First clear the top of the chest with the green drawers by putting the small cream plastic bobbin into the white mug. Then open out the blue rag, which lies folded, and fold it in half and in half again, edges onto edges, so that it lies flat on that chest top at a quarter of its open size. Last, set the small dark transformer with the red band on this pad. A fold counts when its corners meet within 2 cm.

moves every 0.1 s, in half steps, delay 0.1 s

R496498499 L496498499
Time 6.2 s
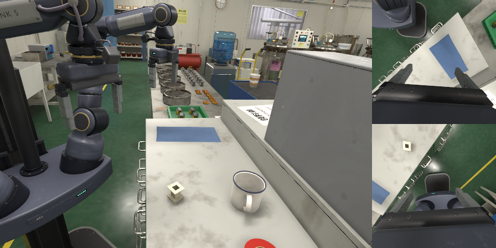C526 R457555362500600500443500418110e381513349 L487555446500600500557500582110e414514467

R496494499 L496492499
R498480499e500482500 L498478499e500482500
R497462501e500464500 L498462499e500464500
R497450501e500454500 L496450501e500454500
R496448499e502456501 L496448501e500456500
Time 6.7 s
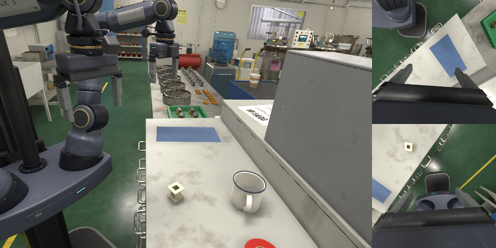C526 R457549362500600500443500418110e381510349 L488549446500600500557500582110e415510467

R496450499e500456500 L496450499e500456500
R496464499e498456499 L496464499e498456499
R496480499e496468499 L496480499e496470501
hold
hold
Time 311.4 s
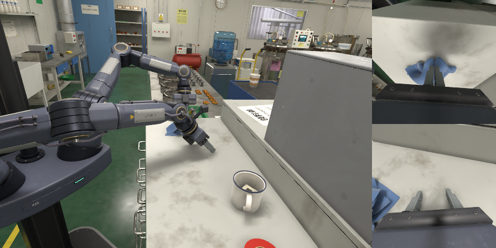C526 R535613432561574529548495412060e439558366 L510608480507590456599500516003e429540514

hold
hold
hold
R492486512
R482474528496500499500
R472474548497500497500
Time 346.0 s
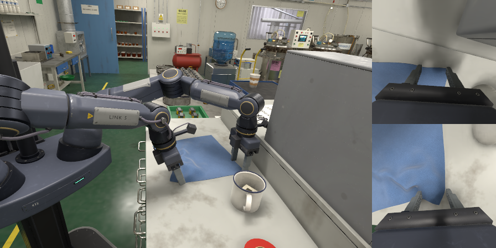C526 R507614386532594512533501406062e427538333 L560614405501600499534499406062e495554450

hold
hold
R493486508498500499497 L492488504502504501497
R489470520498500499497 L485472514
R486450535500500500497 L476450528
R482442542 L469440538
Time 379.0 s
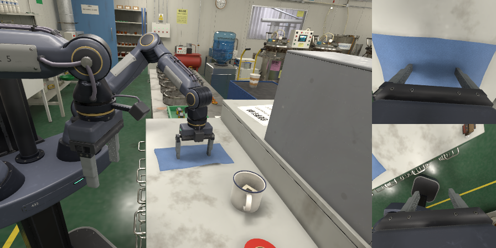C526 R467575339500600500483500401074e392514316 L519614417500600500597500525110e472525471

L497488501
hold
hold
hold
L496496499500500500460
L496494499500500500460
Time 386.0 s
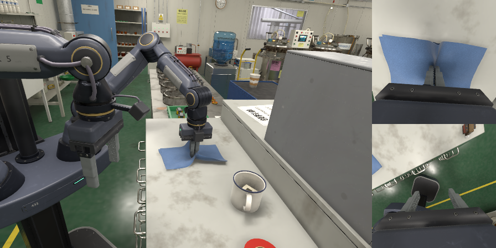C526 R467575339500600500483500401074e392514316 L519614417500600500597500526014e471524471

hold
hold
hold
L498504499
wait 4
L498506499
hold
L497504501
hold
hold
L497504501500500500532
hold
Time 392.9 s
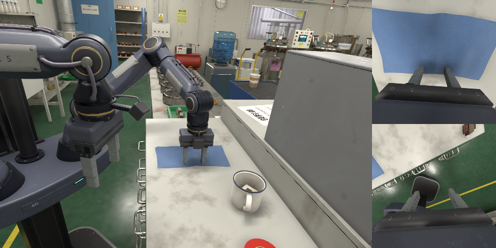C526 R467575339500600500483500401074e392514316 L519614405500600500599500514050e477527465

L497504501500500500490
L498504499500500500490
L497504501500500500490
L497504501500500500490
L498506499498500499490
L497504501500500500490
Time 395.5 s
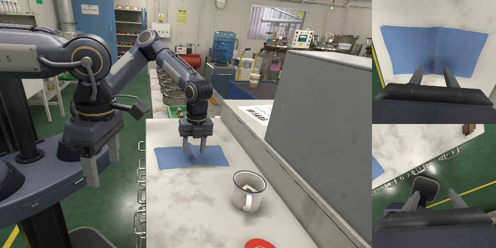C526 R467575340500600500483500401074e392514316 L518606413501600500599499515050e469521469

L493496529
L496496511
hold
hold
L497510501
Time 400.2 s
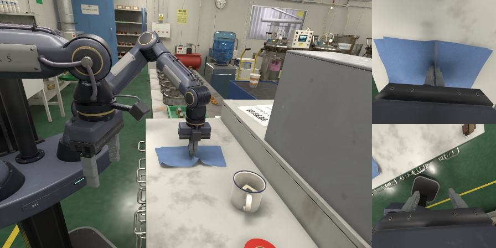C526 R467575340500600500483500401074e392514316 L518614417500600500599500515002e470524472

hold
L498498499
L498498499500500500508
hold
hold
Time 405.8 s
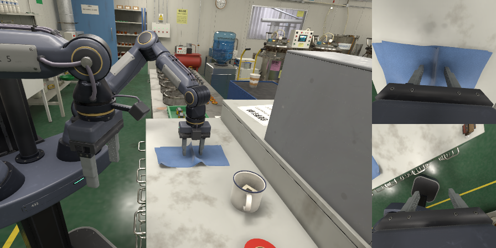C526 R467575339500600500483500401074e392514316 L518614420500600500599500515052e470523473

hold
hold
L496504501
hold
hold
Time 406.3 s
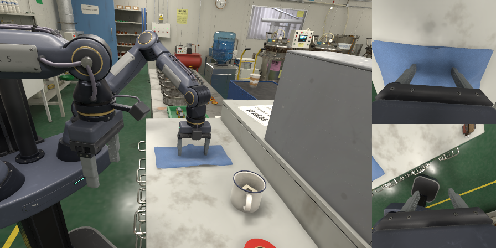C526 R467575339500600500483500401074e392514316 L518614420500600500599500515090e470523472

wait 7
L495504503
L489504501
L483504501
L479504499
L477504499
L482504498
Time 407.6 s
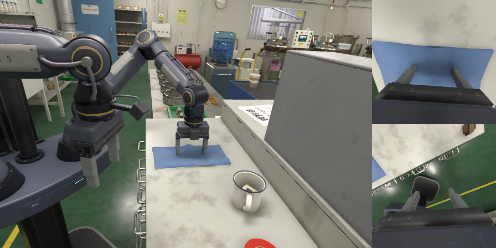C526 R467575340500600500483500401074e392514316 L516614420500600500599500515090e468522473

hold
hold
hold
hold
L490504499
L480502498
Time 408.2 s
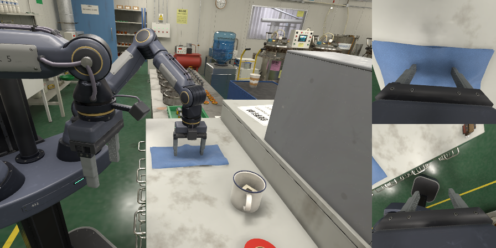C526 R467575340500600500483500401074e392514316 L514614419500600500599500515090e467521473

L472504497
L470504496
L468502496
L468502496
L470504496
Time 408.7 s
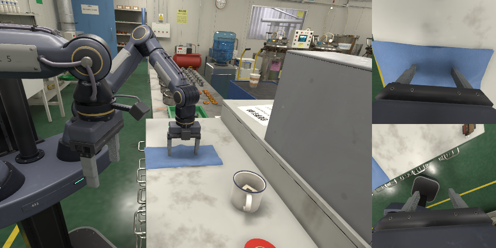C526 R467575339500600500483500401074e392514316 L507614418500600500599500515090e464518472

L473504498
L482502498
hold
hold
hold
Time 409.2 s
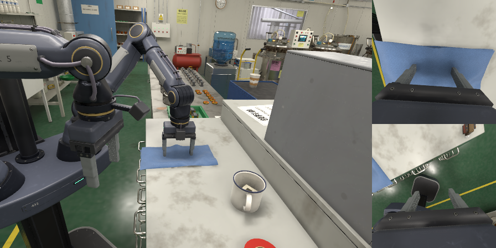C526 R467575340500600500483500401074e392514316 L504614418500600500599500515090e462517472

hold
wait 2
L490482499500498500500
L480462496501496498500
L465458491503496484500
L449466488505498472500
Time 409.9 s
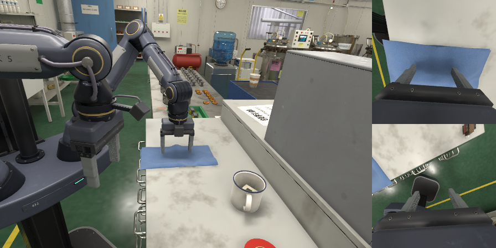C526 R467575340500600500483500401074e392514316 L501609417504600501598496517090e456512471

L440470484506500464500
L439472486506500464500
L439478486506500464500
L439486488507500466500
L439494488507500465500
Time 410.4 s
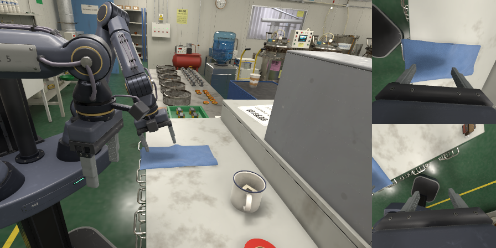C526 R467575339500600500483500401074e392514316 L485603413536593507592463516090e435501464

L444502490507500466500
L446508493505500466500
L448510491505500466500
L454508491504498468500
L463506492502498473500e620544417
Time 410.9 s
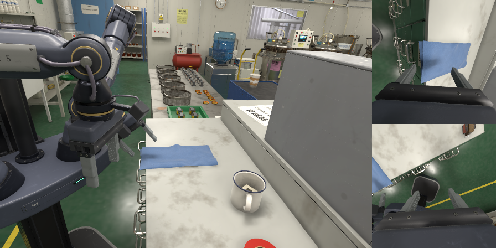C526 R467575339500600500483500401074e392514316 L472604411563577511576436513090e453506458

L476504496501500484500e571528437
hold
hold
hold
hold
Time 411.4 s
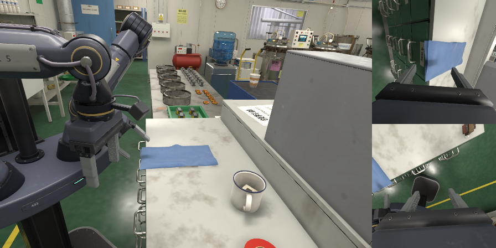C526 R467575339500600500483500401074e392514316 L469605410568572512571431512090e462510450

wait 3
L500500500
hold
hold
L497498501
L501504503500500500474
L509516505
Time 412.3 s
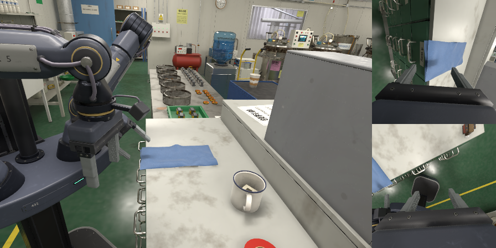C526 R467575339500600500483500401074e392514316 L470605410568572512571431512090e462510450

L515524507
L516526508
L516524508501498498500
L516524508
L513518506
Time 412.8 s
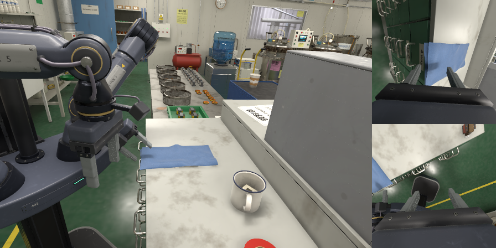C526 R467575339500600500483500401074e392514316 L474612412568572513571431513064e470515447

hold
hold
hold
hold
L498500499500500500460
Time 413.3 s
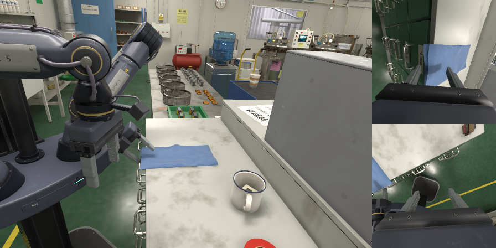C526 R467575339500600500483500401074e392514316 L475613413568572513571430513064e471516447

L498500499500500500460
L498498499500500500460
L497498501
L497498501500500500460
L497498501500500500460
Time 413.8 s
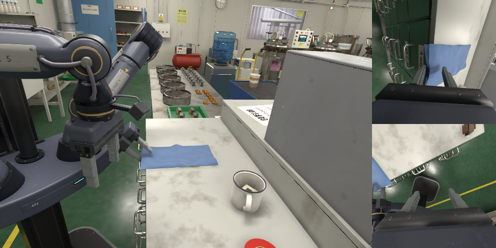C526 R467575339500600500483500401074e392514316 L475613412568572513571431513027e471516447

L498498499500500500473
hold
hold
L497500501
hold
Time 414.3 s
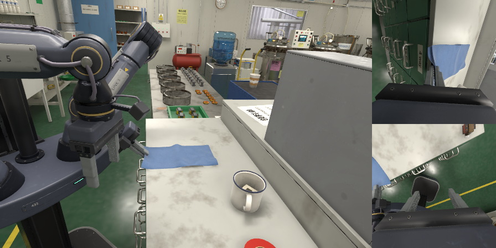C526 R467575339500600500483500401074e392514316 L476613412569571513570430513003e470516447

hold
hold
R497498501
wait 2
L499488502500502506500
L503472503499502510500
L513458504497500516500
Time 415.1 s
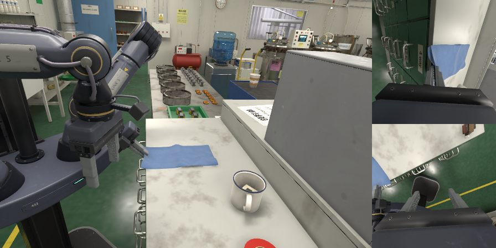C526 R467575339500600500483500401074e392514316 L476611412567573512572431512003e464511454

L521454507497500522500
L528452505496500526500
L532452504495500528500
L539452504494502532500
L541456505493502534500
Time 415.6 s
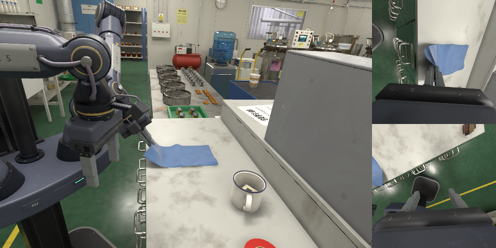C526 R467575340500600500483500401074e392514316 L482601414552585511583447515003e432500464

L540460507493502534500
L539464509493502534500
L541468509493500534500
L544472508494500536500
L541480509496500532500
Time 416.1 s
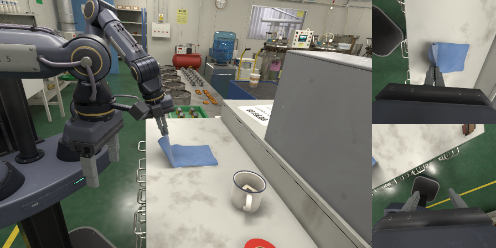C526 R467575339500600500483500401074e392514316 L495590416521598503596478517003e433500464

L535484509496500526500
L520490504498500514500
hold
hold
hold
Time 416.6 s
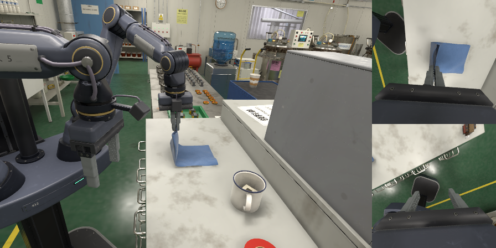C526 R467575340500600500483500401074e392514316 L501587417506600501598494517003e442503466

hold
hold
hold
hold
L518498504499500510500
L540498507498500520500
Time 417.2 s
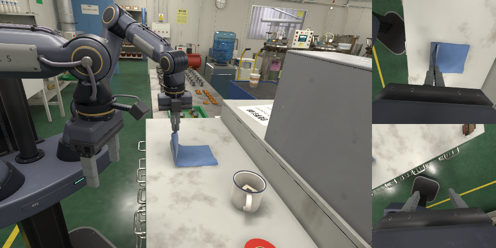C526 R467575340500600500483500401074e392514316 L501587417506600501598494517003e444504466

L556502510495500528500
L558506510495500528500
L556512510496500526500
L549518510498500520500
L546524509498500520500
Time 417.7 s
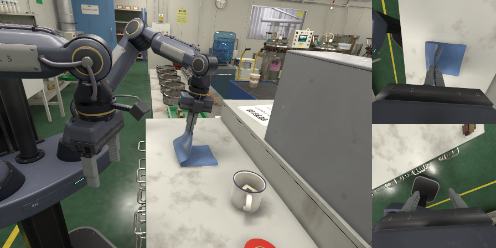C526 R467575340500600500483500401074e392514316 L516589420482598497597519517003e466518467

L542528507496500518500e568560493
L536530506497500516500
L532530506498500512500
L526530504499500510500
L520526502499500508500
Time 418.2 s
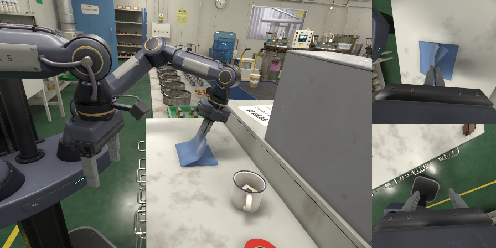C526 R467575340500600500483500401074e392514316 L527597422467594494593533516003e480531465

L510516501
L502504501499500502500
hold
hold
hold
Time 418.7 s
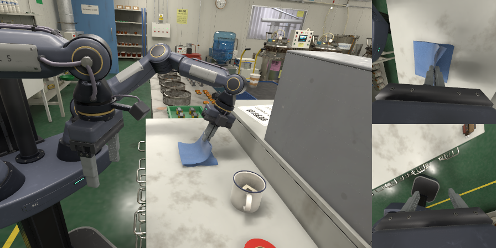C526 R467575340500600500483500401074e392514316 L529600422464593494592536516003e482534464

hold
hold
L496496499
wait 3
L504512501
L510526501499500502500
L512532502
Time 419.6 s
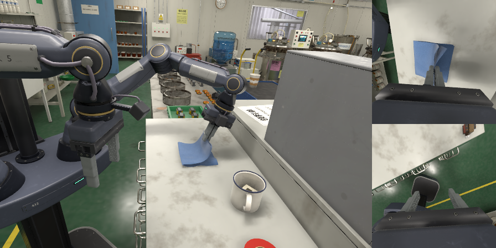C526 R467575340500600500483500401074e392514316 L530601422464593494592536516003e484536463

L510528501
L506526502
L504522501
L501514503
hold
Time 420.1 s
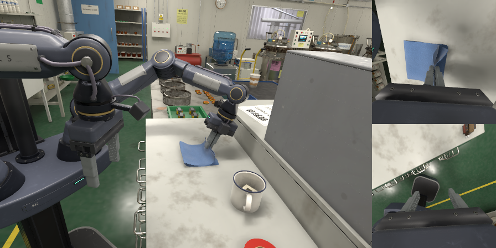C526 R467575340500600500483500401074e392514316 L533609422463593494591537516003e486539463

hold
L496500499
L496500499500500500540
L496498499500500500540
L496498499500500500540
L496498499500500500540
L496496499500500500540
L498494499500500500540
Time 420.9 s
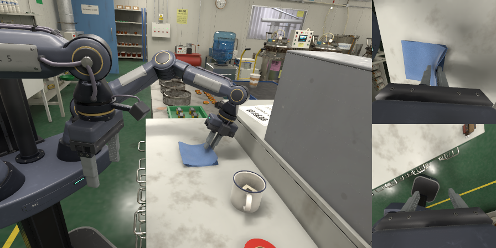C526 R467575340500600500483500401074e392514316 L533609423463593493591538516029e486540463

hold
hold
hold
hold
hold
